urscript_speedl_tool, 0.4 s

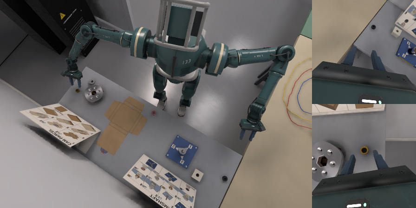R -685 1245 527, -17 82 -55, -95 0 30, 53. L 483 1119 104, -10 70 -70, -99 0 14, 45. Base. Camera 1304, -5 96 28, 100 5 0

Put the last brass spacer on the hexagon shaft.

speedl(in_tool([0.000, -0.001, 0.087, -0.01, 0.02, -0.01]), a=5) # right
rq_move(131) # right
speedl(in_tool([0.000, 0.000, 0.000, 0.00, 0.00, 0.00]), a=5) # left
rq_move(152) # left
set_base([0.000, 0.000, 0.000])
